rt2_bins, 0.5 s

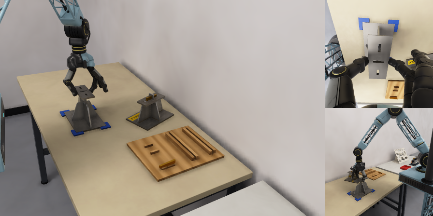R 490 419 977, 2 -7 -100, 99 13 1, 51, tips 0 -39 175, 30 95 176, 0 35 178, -30 94 177. Camera 269 -901 1614, 37 79 -48, 92 -39 6

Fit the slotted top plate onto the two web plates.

0 127 126 119 132 129 129 194 128 128 128 128 128 128 128 128 128 128 128 128
